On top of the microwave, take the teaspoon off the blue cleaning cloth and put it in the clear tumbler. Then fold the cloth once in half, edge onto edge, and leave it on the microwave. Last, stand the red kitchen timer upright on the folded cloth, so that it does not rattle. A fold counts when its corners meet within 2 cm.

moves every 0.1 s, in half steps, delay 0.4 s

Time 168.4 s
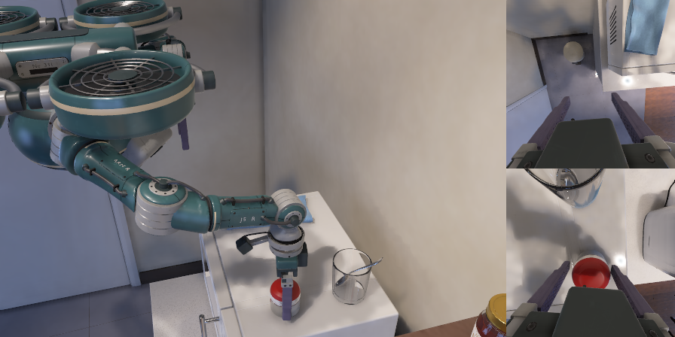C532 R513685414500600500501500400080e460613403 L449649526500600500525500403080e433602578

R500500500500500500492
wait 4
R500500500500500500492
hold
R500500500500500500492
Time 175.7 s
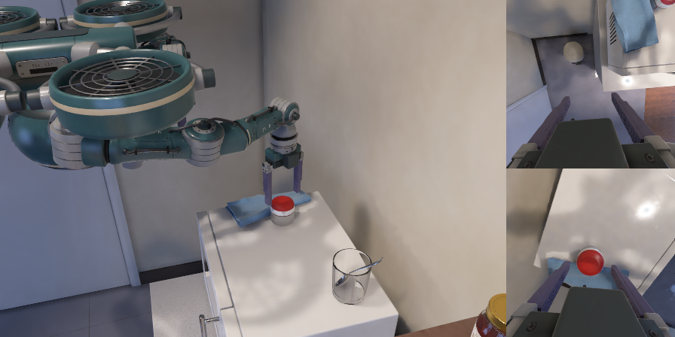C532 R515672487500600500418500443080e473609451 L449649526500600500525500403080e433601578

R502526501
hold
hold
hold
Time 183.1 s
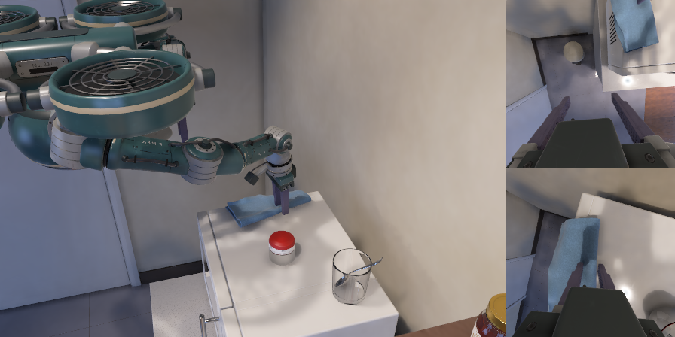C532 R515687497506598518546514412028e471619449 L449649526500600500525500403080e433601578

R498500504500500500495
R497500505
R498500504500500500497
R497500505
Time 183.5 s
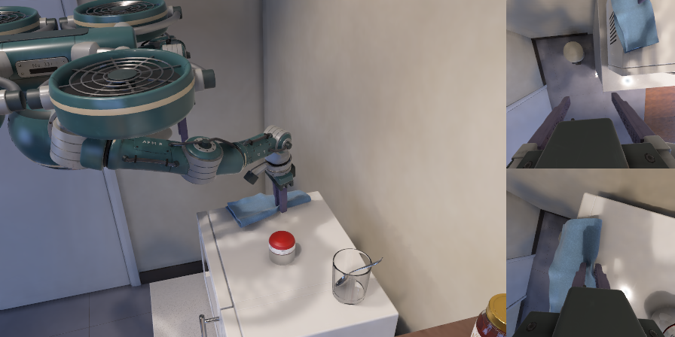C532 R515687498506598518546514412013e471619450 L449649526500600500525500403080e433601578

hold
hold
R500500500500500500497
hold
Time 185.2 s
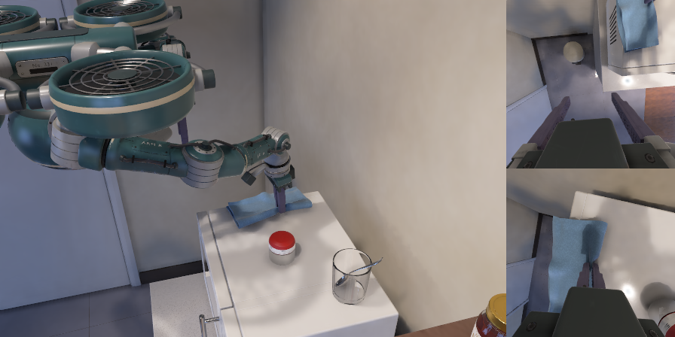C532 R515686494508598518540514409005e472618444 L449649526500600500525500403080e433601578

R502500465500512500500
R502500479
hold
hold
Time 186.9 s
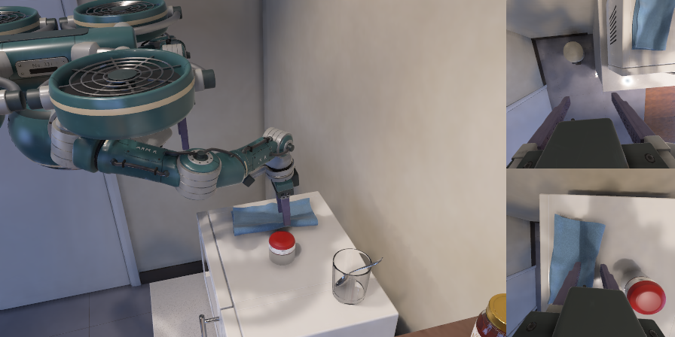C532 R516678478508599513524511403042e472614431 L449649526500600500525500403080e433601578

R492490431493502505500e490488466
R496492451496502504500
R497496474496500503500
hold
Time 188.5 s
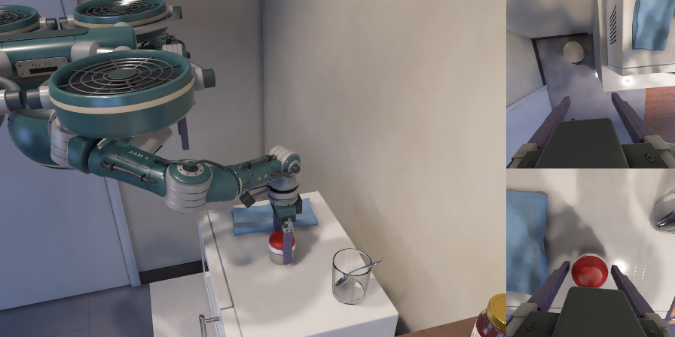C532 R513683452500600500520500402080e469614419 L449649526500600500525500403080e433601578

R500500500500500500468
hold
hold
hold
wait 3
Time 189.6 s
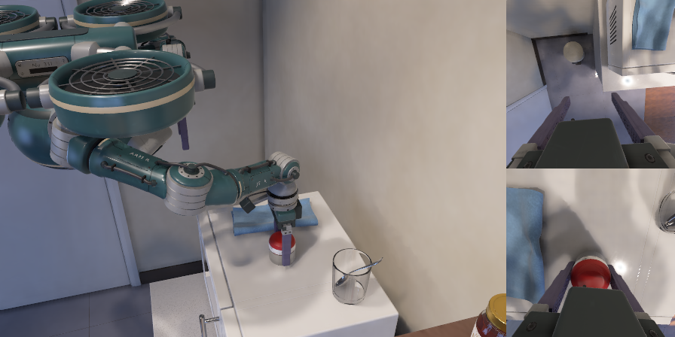C532 R513686452500600500520500402062e469615420 L449649526500600500525500403080e433601578

R497460523
R497450546
R494458562
R493472577
R492488583e515492555
R492498588e513494563
R492500588
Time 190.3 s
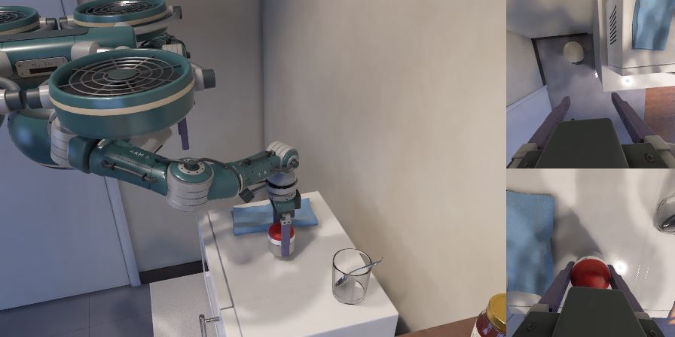C532 R513680456500600500520500402062e470613421 L449649526500600500525500403080e433601578

R491500585
R492504579
R494516562
R497532541
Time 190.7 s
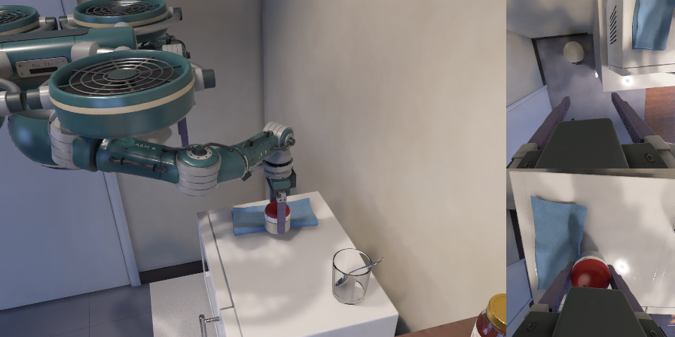C532 R511677471500600500520500402062e473612431 L449649526500600500525500403080e433601578

R499534520
R500528509
hold
hold
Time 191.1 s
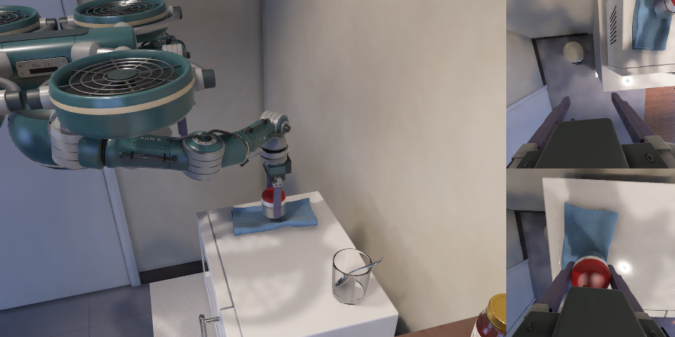C532 R509678486500600500520500402062e473612445 L449649526500600500525500403080e433601578

hold
R500502500500500500518
hold
R500500500
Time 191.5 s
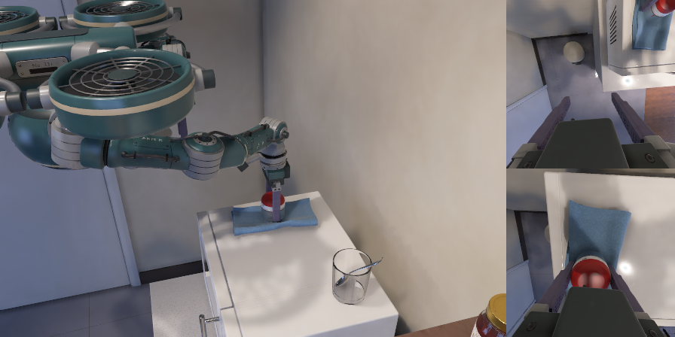C532 R509683489500600500520500402062e472615448 L449649526500600500525500403080e433601578

hold
hold
hold
hold
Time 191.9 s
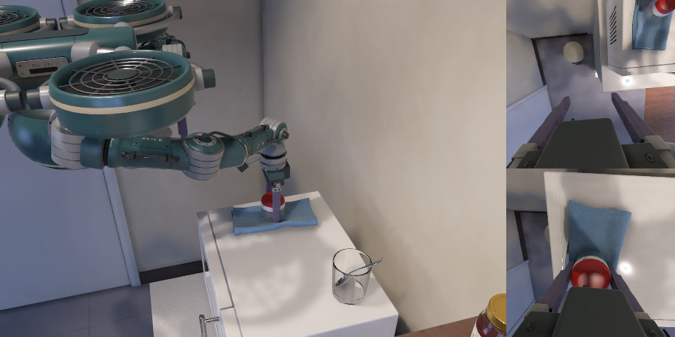C532 R509684489500600500520500402062e472615448 L449649526500600500525500403080e433601578

hold
R500496500
R500478500
R500454500
R499424497
R493406496
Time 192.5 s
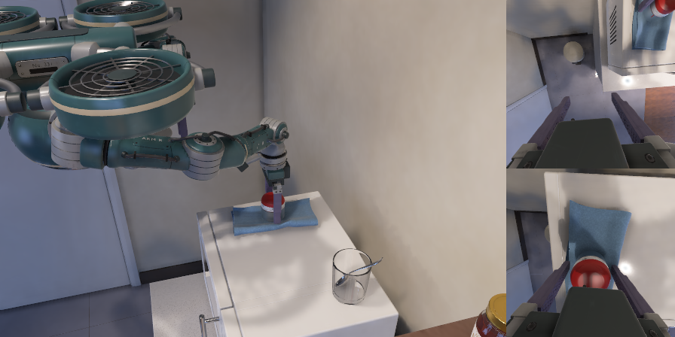C532 R509683489500600500520500402080e472615448 L449649526500600500525500403080e433601578

R477402488e510452467
R461410480e505454451
R453420474
R454432477
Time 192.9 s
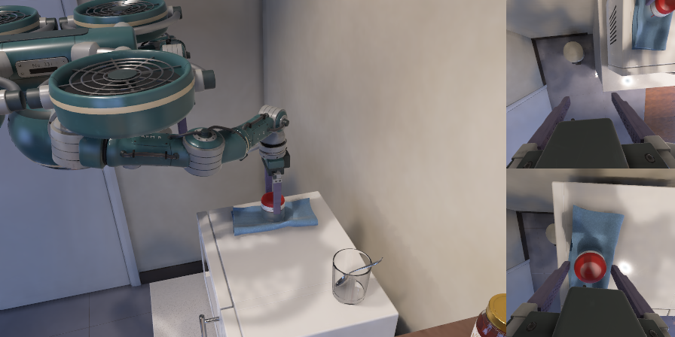C532 R509673489500600500520500402080e473612446 L449649526500600500525500403080e433601578

R461450480
R471466486
R484482492
hold
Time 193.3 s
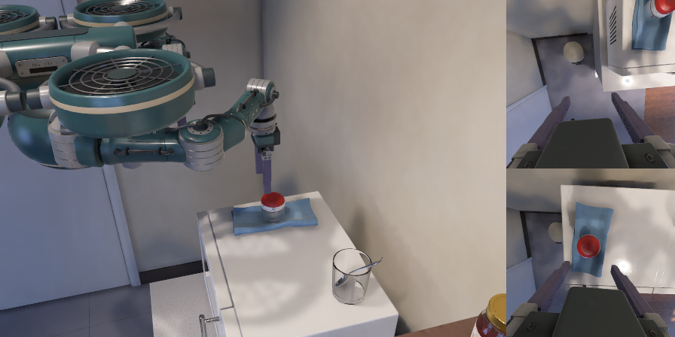C532 R502656485501600500520500402080e474603438 L449649526500600500525500403080e433601578

hold
hold
hold
hold
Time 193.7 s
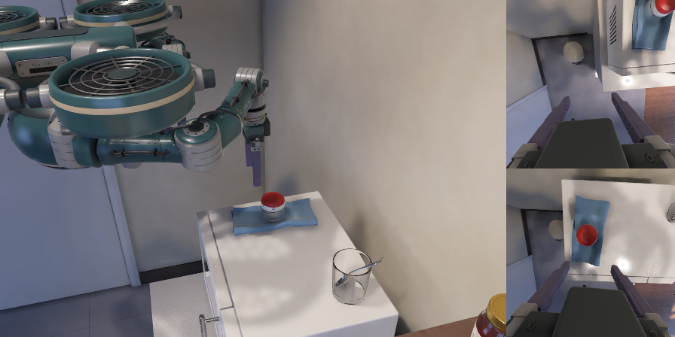C532 R497650482500600500520500402080e474600433 L449649526500600500525500403080e433601578

hold
hold
hold
hold
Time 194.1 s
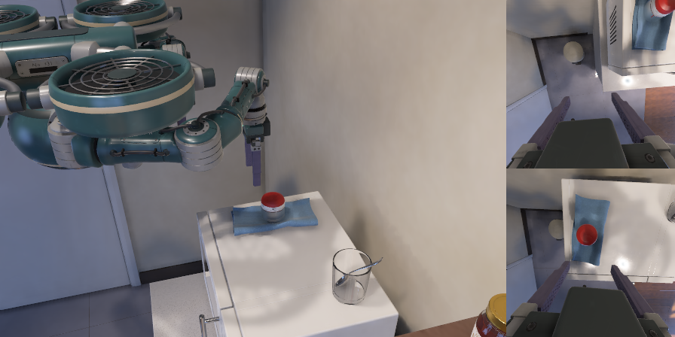C532 R497650482500600500520500402080e474600433 L449649526500600500525500403080e433601578

hold
hold
hold
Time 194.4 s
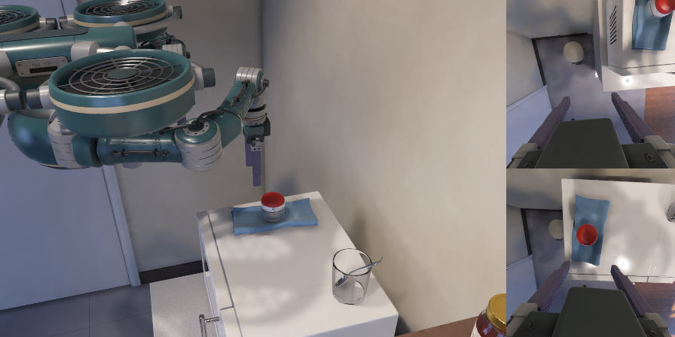C532 R497650482500600500520500402080e474600433 L449649526500600500525500403080e433601578

hold
hold
hold
hold
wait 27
done
